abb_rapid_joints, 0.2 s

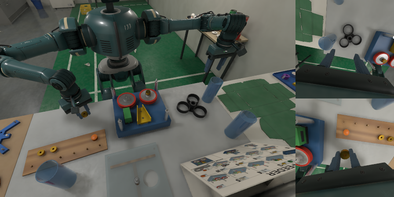R joints 102 58 -102 117 -86 85 -142, 401 -237 175, 0 0 -100, 36 -93 0, 27. L joints 105 73 -85 98 97 -109 22, 417 412 292, 0 0 -100, -7 -100 0, 60. Torso joints 358. Base. Camera 826 -76 693, -62 22 -76, 32 95 1
T_ROB_R: MoveAbsJ [101.5,58.1,-101.9,117.4,-85.6,85.4,-142.5], vmax, fine, tool0;
T_ROB_R: g_MoveTo 27.2;
T_ROB_L: MoveAbsJ [104.9,73.4,-84.8,98.4,97.4,-108.5,22.3], vmax, fine, tool0;
T_ROB_L: g_MoveTo 59.7;
Set_torso [357.8];
Set_base [0.0,0.0,0.0];

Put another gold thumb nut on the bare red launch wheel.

T_ROB_R: MoveAbsJ [101.3,54.5,-100.5,120.3,-85.1,85.6,-145.0], vmax, fine, tool0;
T_ROB_R: g_MoveTo 21.0;
